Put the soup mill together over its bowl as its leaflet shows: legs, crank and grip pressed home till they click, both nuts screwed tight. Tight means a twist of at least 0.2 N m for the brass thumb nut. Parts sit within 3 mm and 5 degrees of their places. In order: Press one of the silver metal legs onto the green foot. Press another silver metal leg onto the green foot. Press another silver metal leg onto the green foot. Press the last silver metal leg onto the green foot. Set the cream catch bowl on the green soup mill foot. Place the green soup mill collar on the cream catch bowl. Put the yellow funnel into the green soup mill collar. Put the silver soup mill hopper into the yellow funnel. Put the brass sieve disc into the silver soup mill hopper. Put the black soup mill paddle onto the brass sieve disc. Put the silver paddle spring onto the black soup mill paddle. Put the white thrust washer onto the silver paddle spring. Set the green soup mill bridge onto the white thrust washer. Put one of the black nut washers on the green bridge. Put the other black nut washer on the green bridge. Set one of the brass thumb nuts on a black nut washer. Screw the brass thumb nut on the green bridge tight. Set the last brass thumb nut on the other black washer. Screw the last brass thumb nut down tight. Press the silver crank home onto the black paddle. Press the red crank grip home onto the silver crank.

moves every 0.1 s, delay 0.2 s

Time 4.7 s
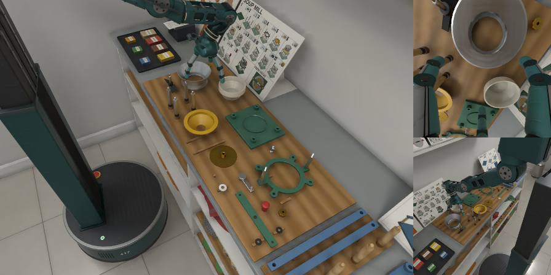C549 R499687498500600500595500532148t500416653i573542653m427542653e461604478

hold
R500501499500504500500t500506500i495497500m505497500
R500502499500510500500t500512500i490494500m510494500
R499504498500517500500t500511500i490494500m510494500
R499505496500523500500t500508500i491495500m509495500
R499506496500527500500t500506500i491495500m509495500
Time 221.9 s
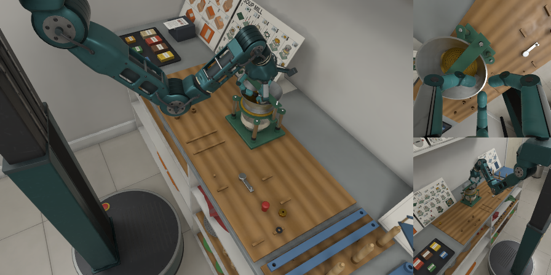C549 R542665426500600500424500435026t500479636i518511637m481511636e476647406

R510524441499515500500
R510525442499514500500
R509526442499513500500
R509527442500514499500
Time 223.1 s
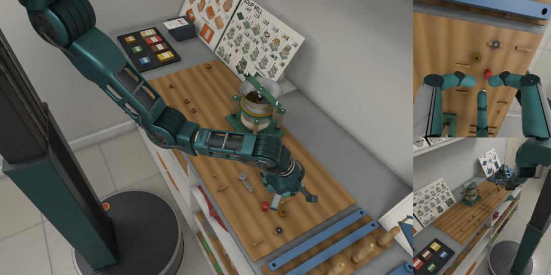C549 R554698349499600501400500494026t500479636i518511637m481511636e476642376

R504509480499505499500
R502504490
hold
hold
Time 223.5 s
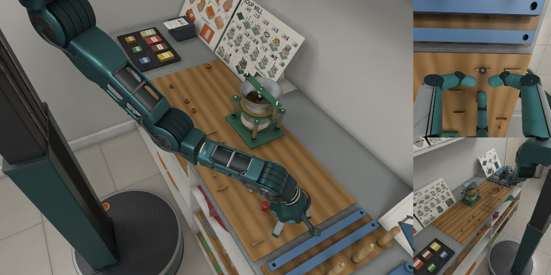C549 R555702340500600500400500502026t500479636i518511637m481511636e479636370

hold
R501508501
R501516502
R501520502500501500500
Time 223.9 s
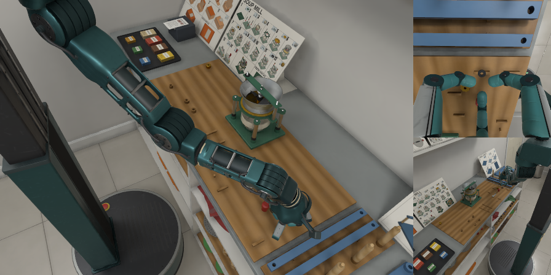C549 R555702340500600500400500502026t500479636i518511637m481511636e480636370

R501521501
R501517500
R500512500
R500506500
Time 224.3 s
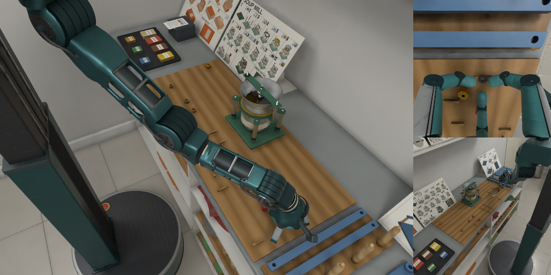C549 R555711340500600500400500503026t500479636i518511637m481511636e482632369

hold
R500500500
hold
Rt500503500i497499500m502499500
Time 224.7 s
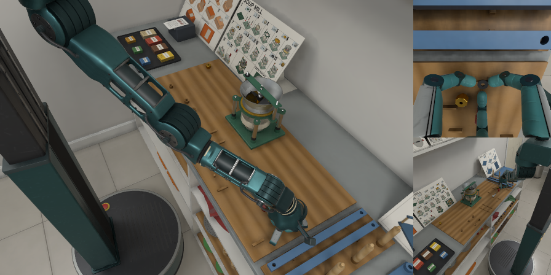C549 R555713340500600500400500502026t500479636i518511637m481511636e483631369

Rt500505500i496497500m504498500
hold
Rt500504500i495497500m504498500
Rt500504500i495497500m504498500
Rt500504500i495497500m504498500
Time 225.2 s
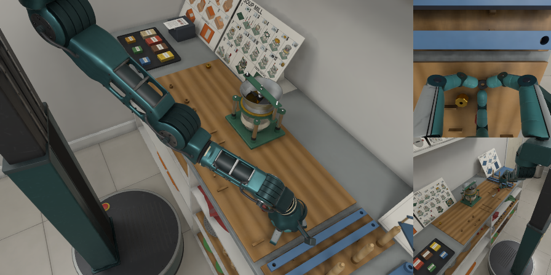C549 R555713340500600500400500503018t500483636i515508637m485509636e483631369

Rt500500499i499499499m501499499
Rt500502497i496498496m504498496
Rt500503496i494497494m506497495
Rt500503498i494497496
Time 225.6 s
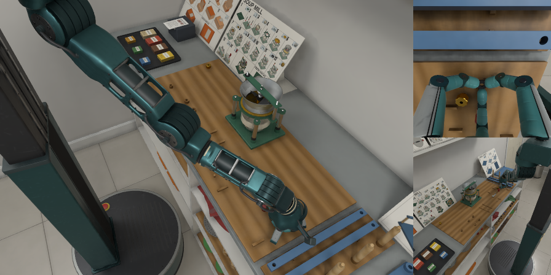C549 R555713340500600500400500503014t500485636i512507637m486508637e483631369

Rm505497497
hold
hold
R500495500
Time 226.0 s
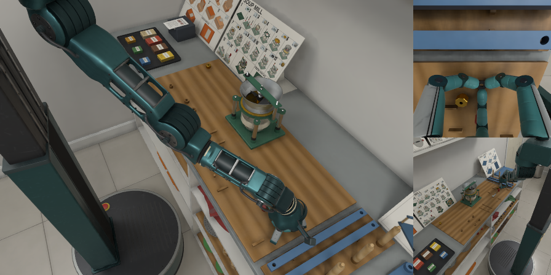C549 R555713340500600500400500503014t500485636i512507637m486508636e483631369

R500490500
R500484504500499501500
R500478509500497501500
R500474522500493500500
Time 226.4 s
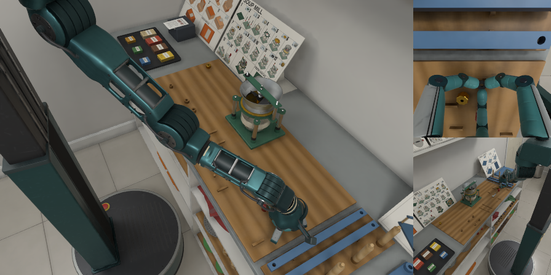C549 R555711340500600500400500502014t500485636i512507637m486508636e481634370

R501472536500489500500
R501469548500486500500
R501467555500484500500
R501466559500483501500
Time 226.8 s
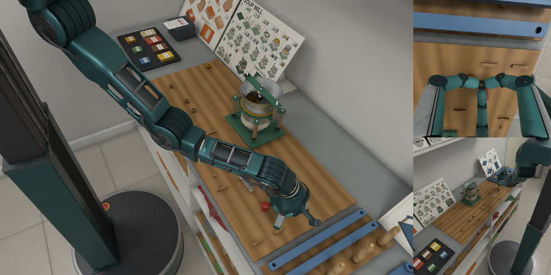C549 R556699351500600500400500490014t500485636i512507637m486508636e477642378

R502465560500482501500
R502465559501482501500
R502466559501482501500
R502465560501482501500
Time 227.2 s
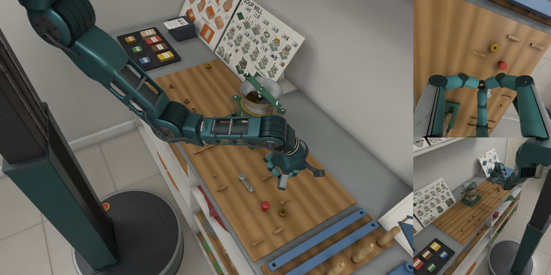C549 R557685376501600499406500466014t500484636i512507637m486508636e478643387

R502465560500482500500
R502465559500482500500
R502466558501483501500
R502468554501484501500
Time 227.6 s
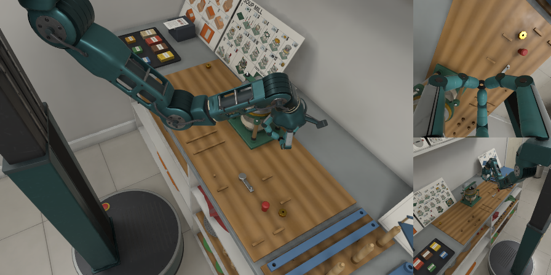C549 R558670401501600499418500443014t500484636i512507637m486508636e484639397

R501473548501486500500
R501480538501489500500
R501488527500492500500
R501499515500495500500
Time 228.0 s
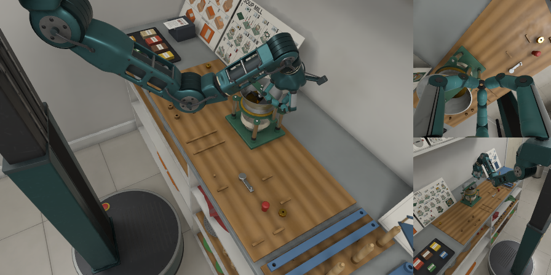C549 R559657424500600500434500425014t500484636i512507637m486508636e490632406

R500509506
R500509501
hold
hold
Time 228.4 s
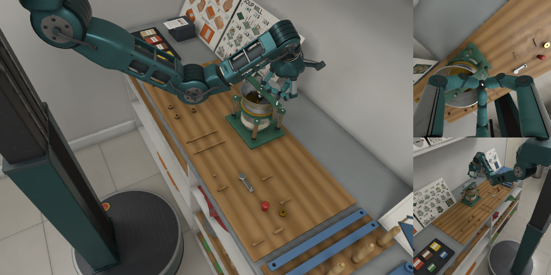C549 R559658428500600499437500422014t500484636i512507637m486508636e490632408

R498505499i495497496m505496496
R497510499501500500500
R498512498
R499511499
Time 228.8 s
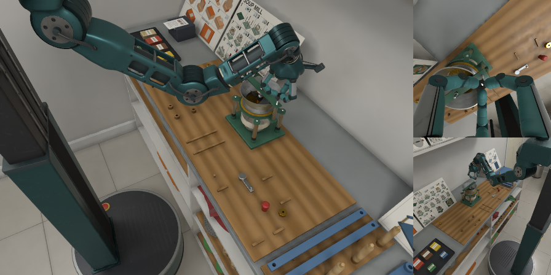C549 R558660428500600500437500422014t500484636i512507637m486508636e489633408

R499511499m505496497
R500509500m505496497
R500505500m505496497
Rm505496496
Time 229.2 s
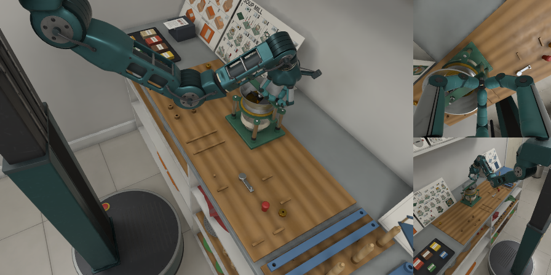C549 R558665428500600500437501422014t500484636i512507637m486508636e487635407

Rm505496496
Rm505496496
R500500500m505496496
R500504500m505496496
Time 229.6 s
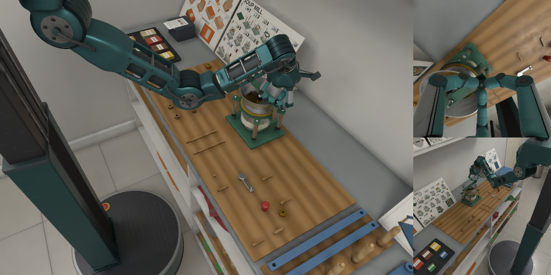C549 R558665428500600500437501422014t500484636i512507637m486508636e487636407

R500508500m505495496
R500507500i496496497m505495496
Ri496496497m505495496
Ri496496497m505495496
Ri496496497m505495496
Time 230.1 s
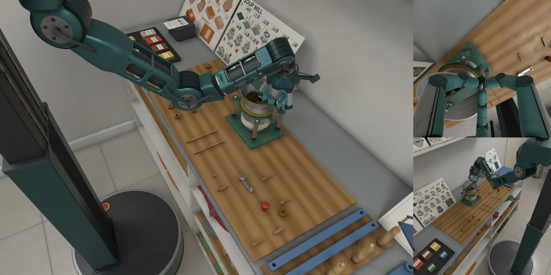C549 R558668428500600500437501422014t500484636i512507637m486508636e487636407

Rt500503498i497497498m503496497
Rt500501499i499499499m501499499
Rt500499500i501500500m499500500
Rt500498500i501501500m499501500
Rt500497500i502501500m498501500
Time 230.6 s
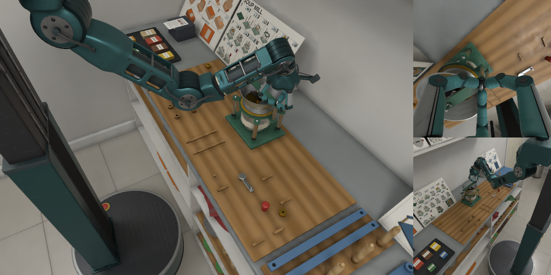C549 R558668428500600500437501422014t500484636i512507637m486508636e487636407

Rt500495500i506503500m495503500
Rm496502500
hold
hold
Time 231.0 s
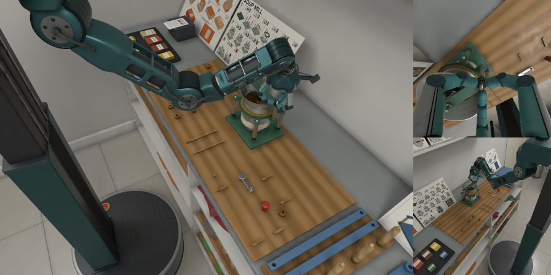C549 R558668428500600500437501422022t500480636i516509637m483510636e487636407

hold
R500498500
R500492500
R500484500
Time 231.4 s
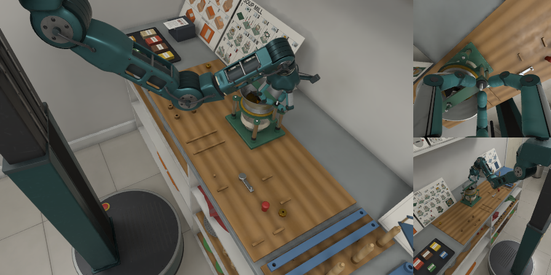C549 R558667428500600500437501422026t500479636i518511637m481511636e487636407

R500479500
R500479500
R500487500
hold
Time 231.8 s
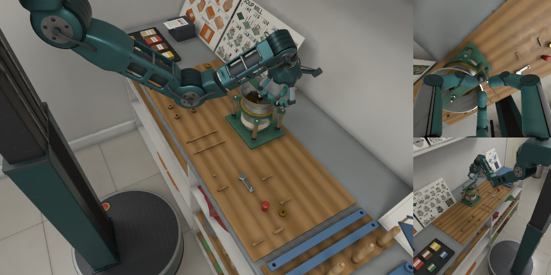C549 R558659428501600500437501422026t500479636i518511637m481511636e489634408

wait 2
Rt500498502i502501502m498501502
Rt500485511i513508511m487508511
Rt500465518i533519518m467519518
Rt500449513i546527513m454527513
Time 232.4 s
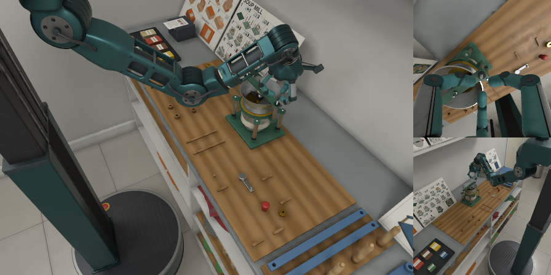C549 R558659428500600500437501422035t500474641i522513641m478513641e489633408

Rt500459504i540523503m460523503
Rt500473498m477513498
hold
hold
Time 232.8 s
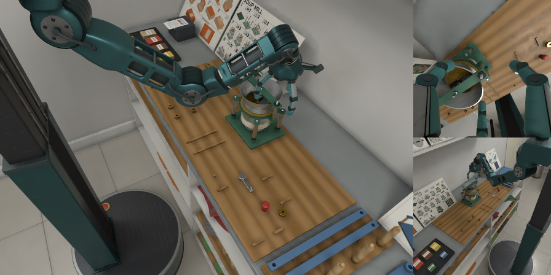C549 R558659428500600500437501422139t500424654i568539654m432539654e489633408

hold
R500500490500503500500t500511500i495497500m505497500
R500502479500506500500t500513500i490494500m510494500
R501510467500510500500t500511499i490494500m509495499
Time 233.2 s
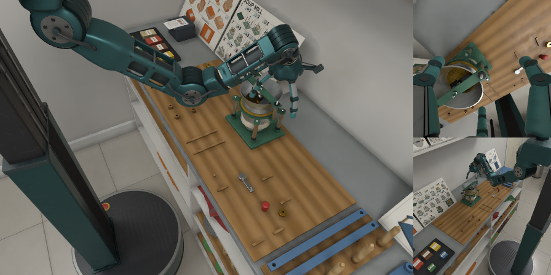C549 R558659426500600500436501423147t500419653i571541653m429541653e489633407

R502519458500513500500t500506499i490494499m509495499
R502527450500515500500t500505500i490494500m509495500
R502532446500516500500t500504500i490494500m510494500
R502534444500517500500t500505500i489494500m511494500
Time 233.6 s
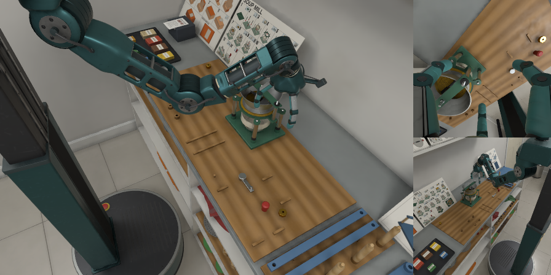C549 R559666410500600501424501436118t500432652i557533652m442534652e486638399

R502535444500517500500t500507500i489494500m510494500
R501535444499517500500t500508500i489494500m510494500
R502535444499517500500t500509500i489494500m510494500
R502534445499517500500t500509500i490494500m510494500
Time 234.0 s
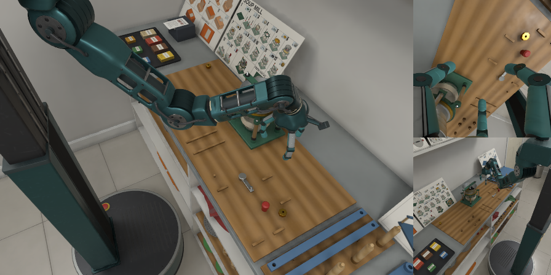C549 R559680386500600501410500456093t500440653i544525652m454526653e481641390

R502533446499516499500t500509500i490494500m510494500
R502529452500514499500t500509500i490494500m510494500
R502525459500513499500t500511500i490494500m511494500
R502518470499509499500t500512500i496498500m509495500
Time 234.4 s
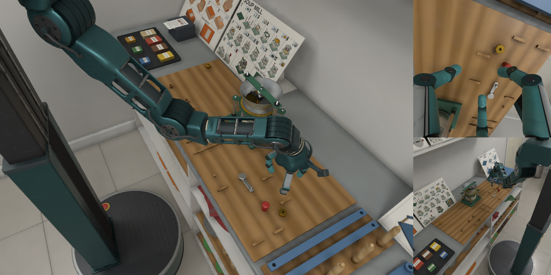C549 R559693366500600501403500476069t500450653i533519652m465520653e480640381

R501512480499506500500t500512500i496498500m505497500
R501505490t500512500m503498500
Rt500503499i494496498m506497498
Rt500510497i485491494m515491494
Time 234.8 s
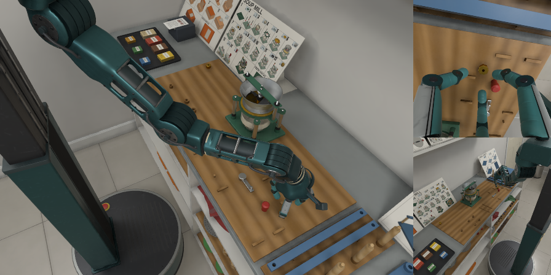C549 R560700354500600501401500489047t500465653i526515652m474515653e482637376

Rt500501500i500500501m501500500
R500501501t500507499i496498499m504498499
R500508501t500497502i507504503m493504503
R501515501499500499500t500499501i505503501m494503502
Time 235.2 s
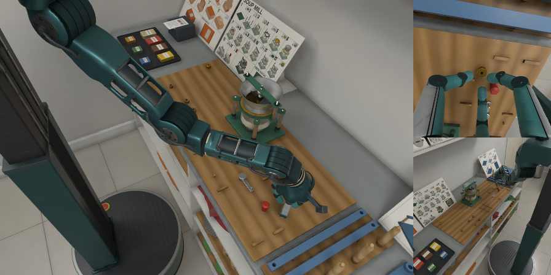C549 R560700354500600500401500489031t500473651i519511651m481511651e481637377

R501518500
R500519500
R500516500
R500512500
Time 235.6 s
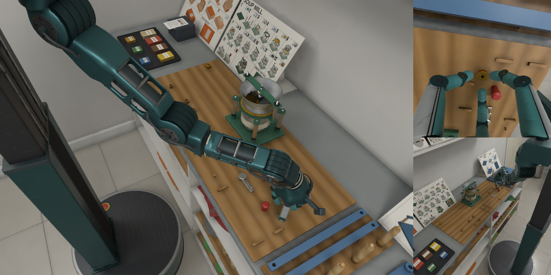C549 R560707354501600499401500489039t500471652i524514652m476514652e482636376

R500506500
R500502500
hold
hold
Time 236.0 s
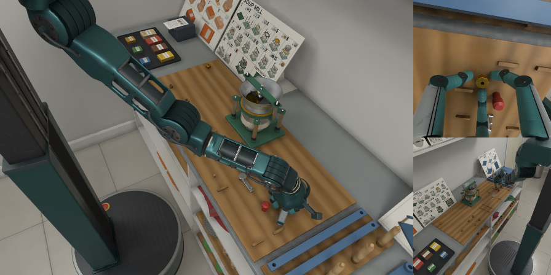C549 R560711354501600499401501489040t500471652i524514652m476514652e483635376

Rt500506500i496498500m505497500
Rt500511500i491495500m510494500
Rt500512500i490494500m510494500
Rt500502499i497498499m504498498
Rt500505497i494496496m507496496
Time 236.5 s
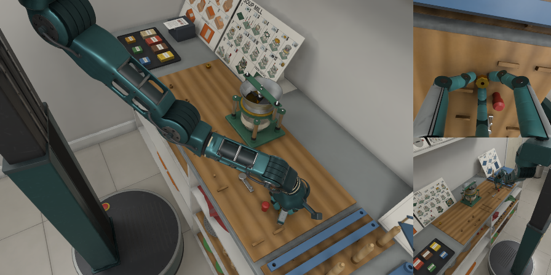C549 R560711354501600499401501489023t500481653i518510653m483510653e483635376

Rt500508496i489494494m511494494
Rt500509496
Ri489494495m511494494
hold
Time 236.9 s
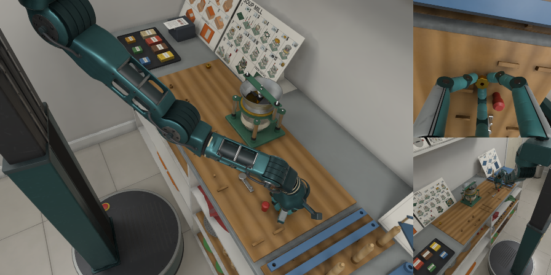C549 R560711354501600499401501489020t500482652i517510651m484509652e483635376

Rm512493494
Rt500509496
R500497500i489493494
R500491500e500491500
R499483500e500482500
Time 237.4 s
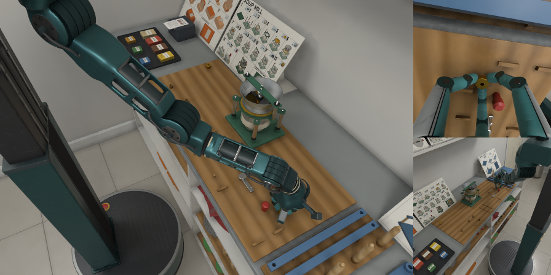C549 R560711354501600499401501489020t500482651i516510651m485509652e483635376

R500477500e500477500
R499478500e500478500
R499482500e501480500
R500491500e501488500
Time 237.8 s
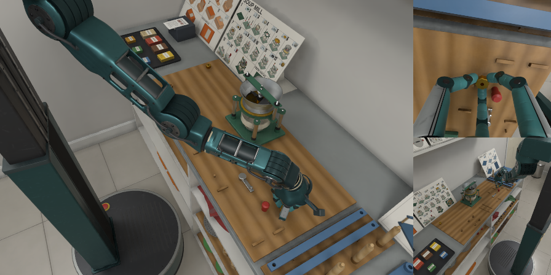C549 R560703354501600499401501489020t500482651i516509651m484509652e483627376

hold
hold
hold
hold
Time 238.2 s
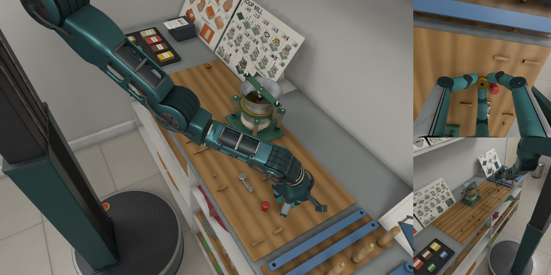C549 R560700354501600499401501489020t500482651i516509651m484509652e483624376

R499495507500496500500
R499490514500491500500
R499486522500485500500
R499482528500481500500
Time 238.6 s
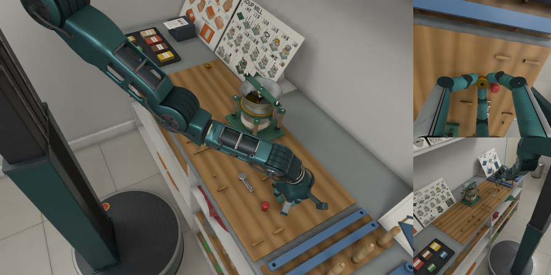C549 R560698357501600499402501483020t500482651i516509651m484509652e482626377

R498479534500477501500
R499476538500474501500
R499474539500472501500
R498474540501472501500
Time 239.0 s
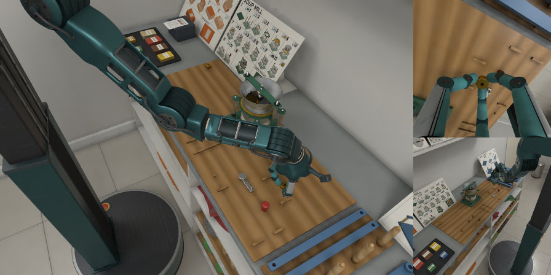C549 R560688372501600499415500447020t500482651i516509651m484509652e481629382

R498474540501473501500
R498474540501473501500
R499474541500472500500
R499474541500472500500
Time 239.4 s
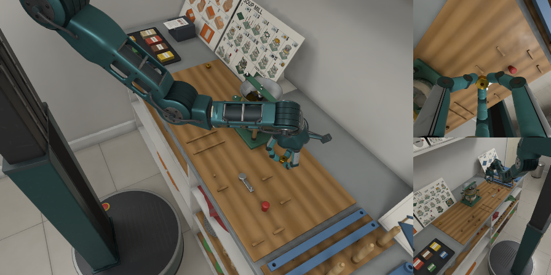C549 R559677389501600499443500418020t500482651i516509651m484509652e483628387

R499474541501472501500
R499473540501472501500
R498474540500473501500
R498474540500473501500
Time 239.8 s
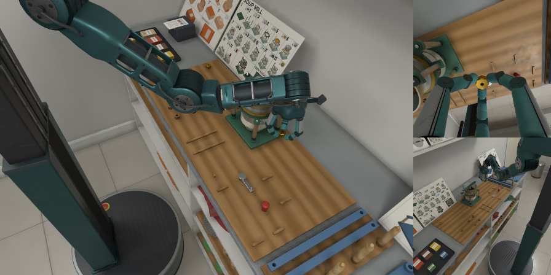C549 R559666406501600500480500402020t500482651i516509651m484509652e489622394

R498475539500474501500
R498476536501475501500
R499480531501479501500
R499485524500483500500
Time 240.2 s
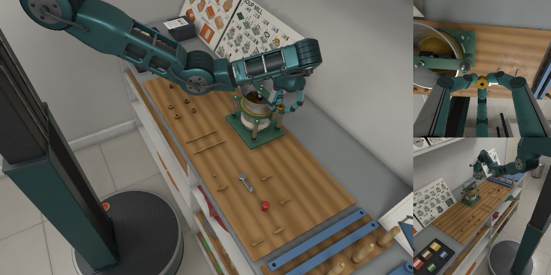C549 R558656422500600500518500402020t500482651i516509651m484509652e496613402

R499494515500489500500
R500501508500494501500
hold
R500501500
